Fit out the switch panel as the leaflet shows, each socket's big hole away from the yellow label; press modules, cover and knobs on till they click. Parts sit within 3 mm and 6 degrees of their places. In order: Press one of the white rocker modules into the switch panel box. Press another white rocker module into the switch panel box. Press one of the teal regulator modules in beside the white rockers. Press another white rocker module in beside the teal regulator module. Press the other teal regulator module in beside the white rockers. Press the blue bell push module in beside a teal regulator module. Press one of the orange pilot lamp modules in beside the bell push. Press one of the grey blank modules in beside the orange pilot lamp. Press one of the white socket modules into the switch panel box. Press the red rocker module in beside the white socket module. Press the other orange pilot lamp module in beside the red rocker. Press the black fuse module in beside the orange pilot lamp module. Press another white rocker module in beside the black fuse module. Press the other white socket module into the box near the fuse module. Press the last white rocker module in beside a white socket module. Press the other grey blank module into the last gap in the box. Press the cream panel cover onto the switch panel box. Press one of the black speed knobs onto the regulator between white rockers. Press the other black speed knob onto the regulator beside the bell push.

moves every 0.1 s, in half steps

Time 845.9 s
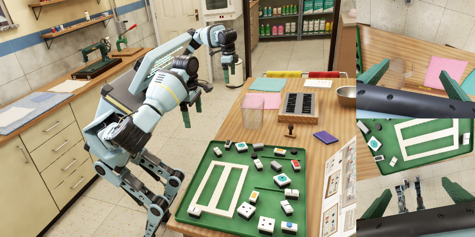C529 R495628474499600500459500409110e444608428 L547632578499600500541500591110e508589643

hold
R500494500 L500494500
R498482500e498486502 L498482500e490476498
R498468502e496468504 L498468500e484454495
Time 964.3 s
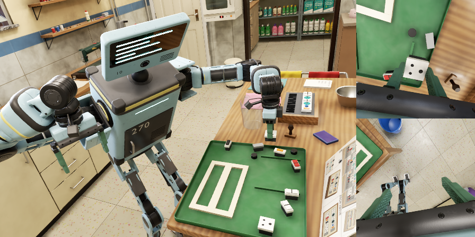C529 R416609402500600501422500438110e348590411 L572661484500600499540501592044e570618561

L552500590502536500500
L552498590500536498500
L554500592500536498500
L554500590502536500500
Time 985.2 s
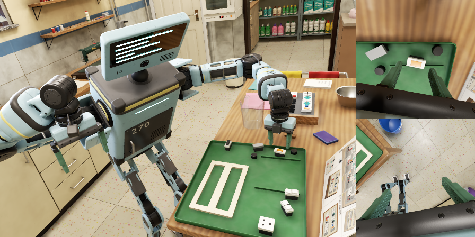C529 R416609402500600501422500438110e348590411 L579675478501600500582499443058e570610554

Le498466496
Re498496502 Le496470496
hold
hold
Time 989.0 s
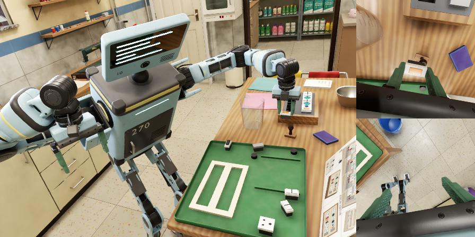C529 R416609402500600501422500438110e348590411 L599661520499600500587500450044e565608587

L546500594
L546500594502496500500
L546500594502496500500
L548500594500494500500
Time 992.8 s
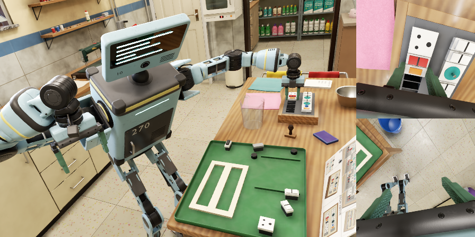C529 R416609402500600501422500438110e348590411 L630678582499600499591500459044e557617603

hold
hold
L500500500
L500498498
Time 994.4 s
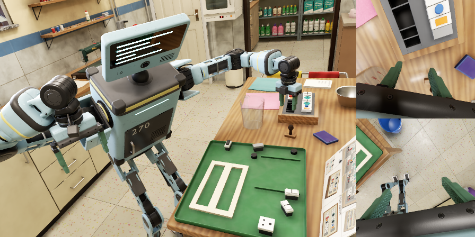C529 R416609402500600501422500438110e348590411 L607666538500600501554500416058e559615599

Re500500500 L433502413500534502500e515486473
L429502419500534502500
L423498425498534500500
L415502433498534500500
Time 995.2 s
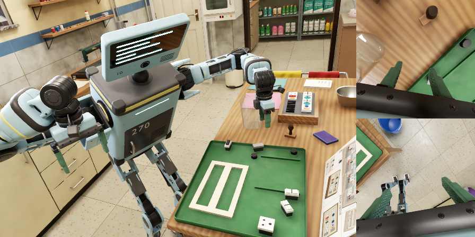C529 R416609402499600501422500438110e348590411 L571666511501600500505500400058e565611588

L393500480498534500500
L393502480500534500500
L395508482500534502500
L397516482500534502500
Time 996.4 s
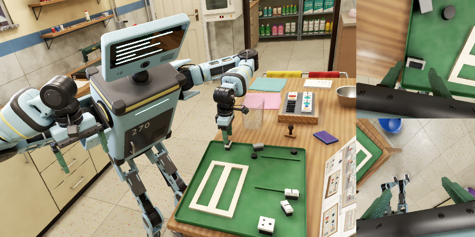C529 R416609402500600501422500438110e348590411 L530675504501600500459501409058e570609568

hold
L500514500498502500500
L498528500
L498532500500502502500
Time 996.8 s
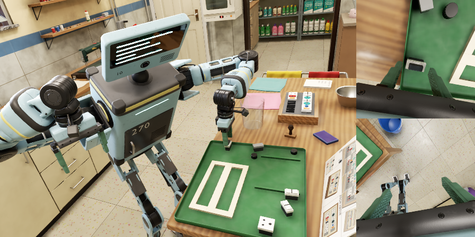C529 R416609402500600501422500438110e348590411 L529679504501600499458500409058e570611569

L500528500
L500520500
L500512500
L500506500
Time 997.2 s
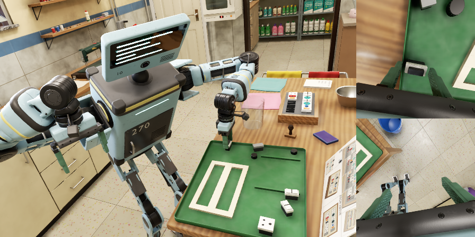C529 R416609402500600501422500438110e348590411 L529683504500600500457500410058e570613568

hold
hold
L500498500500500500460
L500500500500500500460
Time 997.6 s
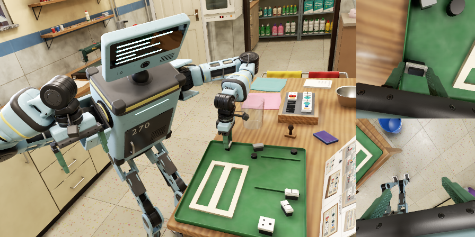C529 R416609402500600501422500438110e348590411 L529683504500600500457500409045e570613568

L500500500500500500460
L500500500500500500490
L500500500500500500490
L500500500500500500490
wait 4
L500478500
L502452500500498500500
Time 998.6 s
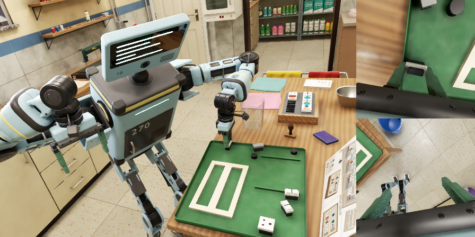C529 R416609402500600501422500438110e348590411 L529681504500600500457500409044e570612568

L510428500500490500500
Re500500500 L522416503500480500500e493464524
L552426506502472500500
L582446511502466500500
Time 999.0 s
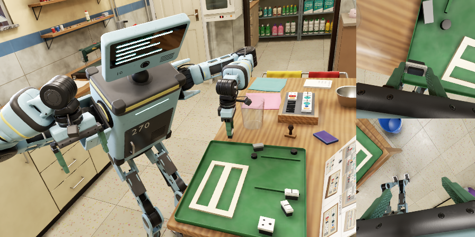C529 R416609402500600501422500438110e348590411 L535665505500600499470500405045e568606574

L602470514500464500500
L610486514500464498500
L611496516502466498500
L611500520502466498500
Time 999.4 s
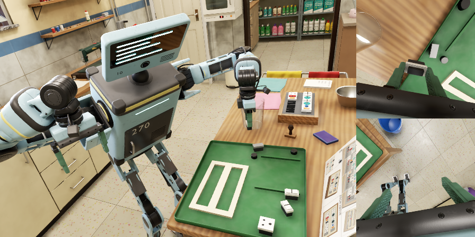C529 R416609402500600501422500438110e348590411 L557661508500600500496500400044e566609584

L609502524500464498500
L607502530500464498500e489502520
L607500536500464498500
L604500540500464498500
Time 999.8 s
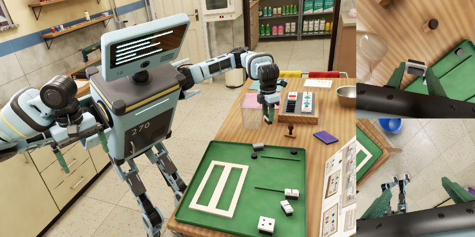C529 R416609402500600501422500438110e348590411 L580661514500600500522500402044e564610589

L600502548500466500500
L596500556500466500500
L587500568502464498500
L579500577502464498500
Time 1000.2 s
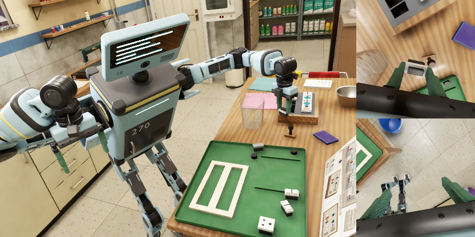C529 R416609402500600501422500438110e348590411 L600661526499600500547501412044e563612593

L569498585500464498500
L560500592500464500500
L552500598500464500500
L548500600502466498500
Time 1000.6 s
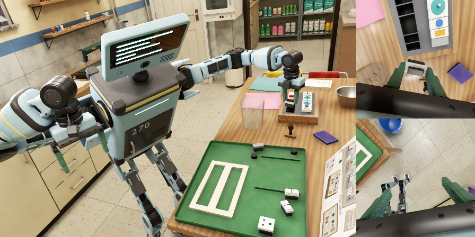C529 R416609402500600501422500438110e348590411 L614661546499600499569500427044e559614599

L546504600502466498500
L546510598500466500500
L541518588500468500500
L533524575502472500500
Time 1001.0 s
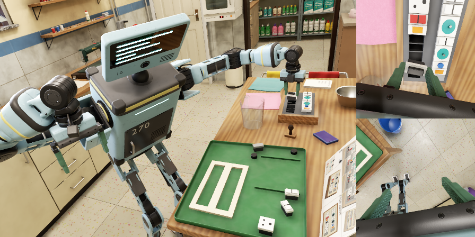C529 R416609402500600501422500438110e348590411 L623663566499600499585501447044e557615604

L526522555502478498500
L518520541500484500500
L513514525500490500500
L507510514
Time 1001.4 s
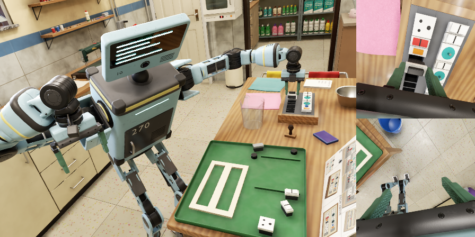C529 R416609402500600501422500438110e348590411 L627667576499600499591501458044e556616604

hold
hold
L500500500500498500500
hold
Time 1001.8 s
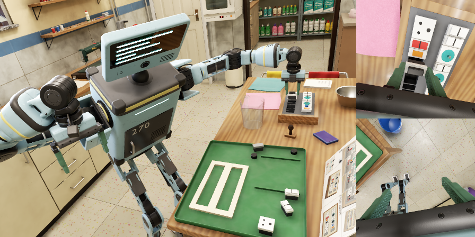C529 R416609402500600501422500438110e348590411 L628668576499600500591501459044e556616604

hold
L500512500
L500522500502502498500
L500522500
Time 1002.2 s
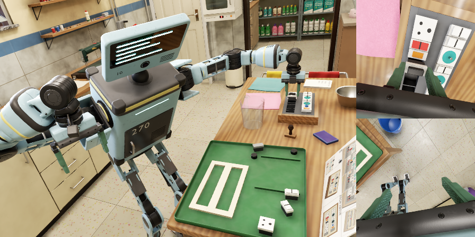C529 R416609402500600501422500438110e348590411 L628670576499600500591501459044e556616604

L500514500
L500514500
L500516500
L500520500
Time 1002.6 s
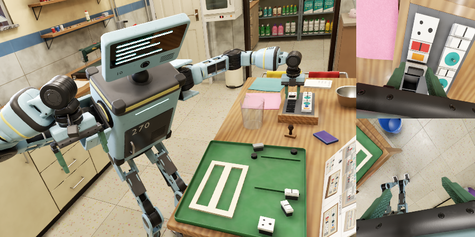C529 R416609402500600501422500438110e348590411 L628674577500600501591501459044e556616604

L500522500
L500526500
L500526500
L500524500
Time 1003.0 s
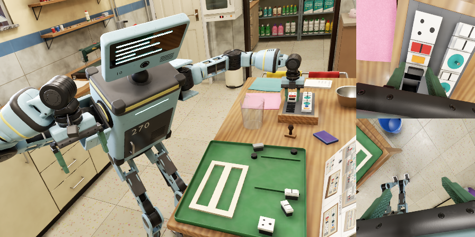C529 R415609402500600501422500438110e348590411 L628677577500600501591500459044e556617604

L500520500
L500510500
L500500500
L500498500
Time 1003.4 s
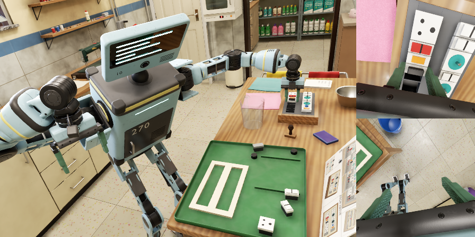C529 R416609402500600501422500438110e348590411 L628678577500600501591500459044e556617604

hold
hold
hold
L500498500500500500514
hold
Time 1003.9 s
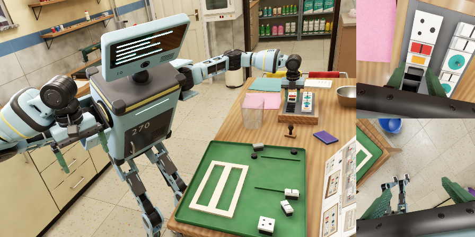C529 R416609402500600501422500438110e348590411 L628678577500600500591500459046e556617604

hold
hold
L500496500
L500476500
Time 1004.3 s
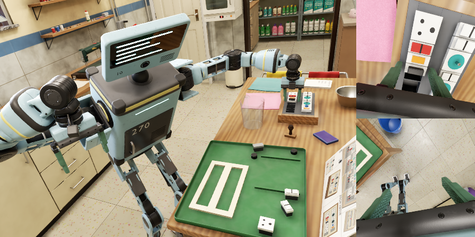C529 R416609402500600501422500438110e348590411 L628677577500600500591500459058e556617604

L496456494
L481450465
L467458435500498500500
L455474414
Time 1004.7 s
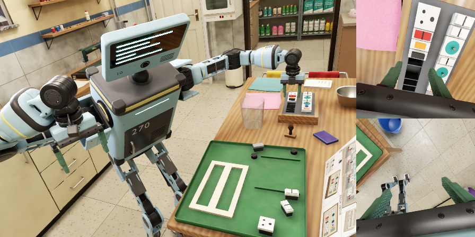C529 R416609402500600501422500438110e348590411 L624668570500600501591500459058e556616605

L450488404
L446496400498498502500
L446500398
L446502400498498500500
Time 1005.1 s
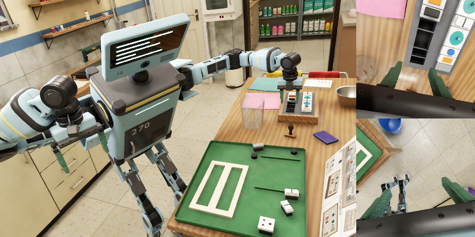C529 R416609402499600501422500438110e348590411 L613666548500600500592500460058e558615602

L446502400500498500500
L448500400e524492459
L448500400498498502500e526488453
L448500400e526488449
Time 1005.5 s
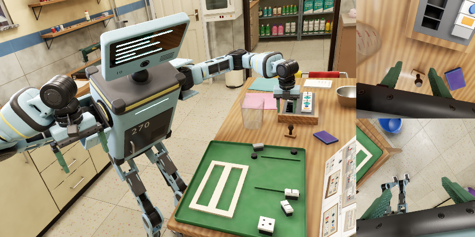C529 R416609402500600501422500438110e348589411 L602666527500600501592500462058e563614593

L446500400
L446500400500498500500
L446500400
L446502400498498500500
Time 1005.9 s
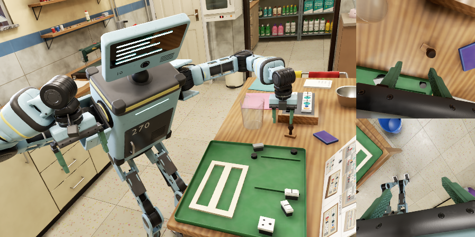C529 R416609402500600501422500438110e348590411 L590666506500600501593500463058e568612579

L446500400e515488423
L448500402
L448500402500498500500
L446502402
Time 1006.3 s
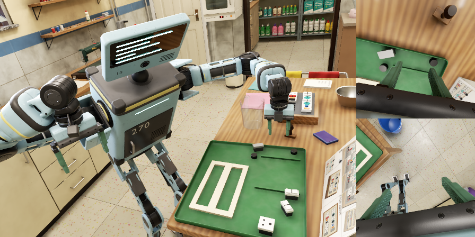C529 R416609402500600501422500438110e348590411 L579666484500600501593500464058e570611560

L448500400498498500500e496490404
L448500400
L448500400498498500500
L446506402
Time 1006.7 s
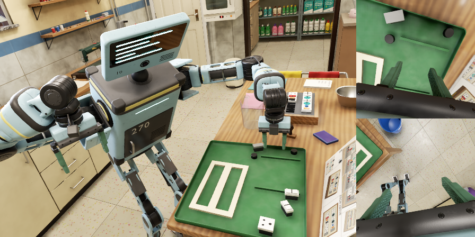C529 R416609402499600501422500438110e348589411 L568666463500600500594500465058e568610539

L448506404
L453514414e469504415
L461522426498498500500e469504425
L470522445
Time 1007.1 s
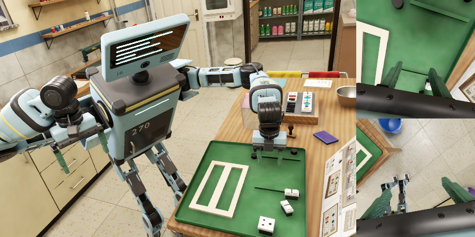C529 R416609402499600501422500438110e348590411 L558669444500600500594500466058e562611521

L478518459
L487516475
L493510486
L498504494
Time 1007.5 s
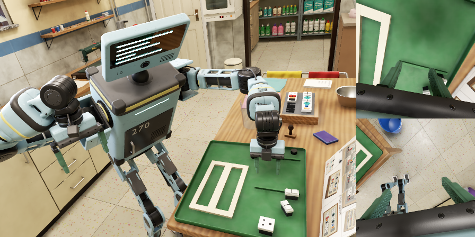C529 R416609402500600501422500438110e348590411 L554673438500600500594500467058e559613515

hold
hold
hold
B505500500
B517500500
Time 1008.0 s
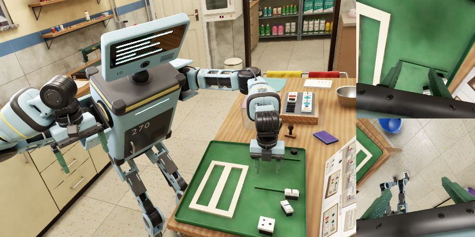C529 R416609402500600501422500438110e348590410 L554672437500600499594499467058e559613514

B532500501
L504506494502500500500 B543500501
B546501501
B540501501
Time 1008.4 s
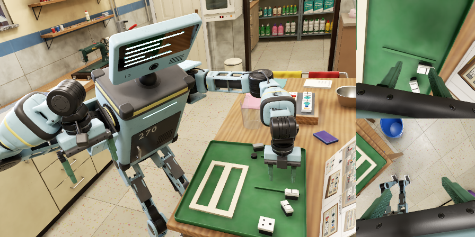C529 R427609389500600501422500438110e359590398 L565673424501600500594499467058e569613501

B526500501
hold
hold
hold
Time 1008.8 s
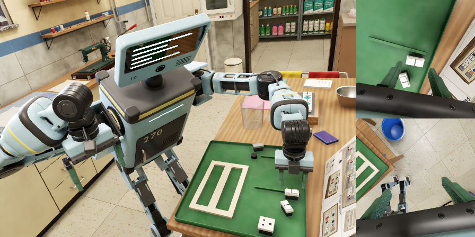C529 R431609384499600501422500437110e363590392 L569673419501600500594500467058e573613496

hold
hold
hold
hold
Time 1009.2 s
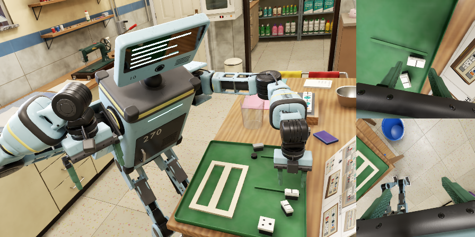C529 R431609384500600501422500437110e363590392 L569673420501600500594499467058e573613497

hold
hold
hold
L502520498500498500500
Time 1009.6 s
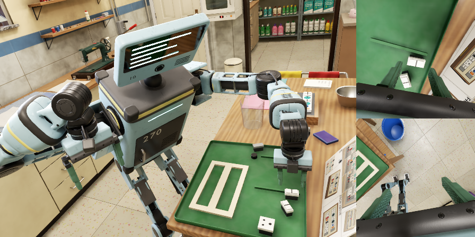C529 R431609384500600501422500437110e363590392 L569673420501600500594499467058e573613497

L504538498502498502500
L502544498502498502500
L500538498
L500526500
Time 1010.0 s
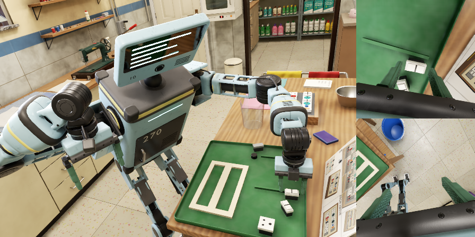C529 R431609384500600501422500437110e363590392 L570681419500600501595501468058e572617495

L500514500
hold
hold
L500500500500500500460
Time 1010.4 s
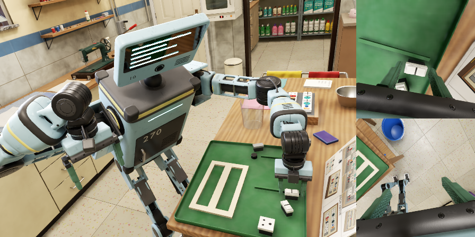C529 R431609384500600501422500437110e363590392 L570683419500600501595501468058e572619495

L500500502500500500460
L500500502500500500460
L502500500500500500490
L502500500500500500490
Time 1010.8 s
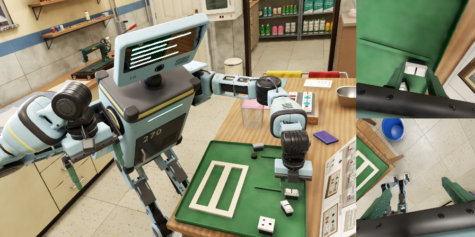C529 R431609384500600501422500437110e363590392 L570683419500600501595501468044e572619495

L500500500500500500490
hold
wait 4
L500476500
L500450500
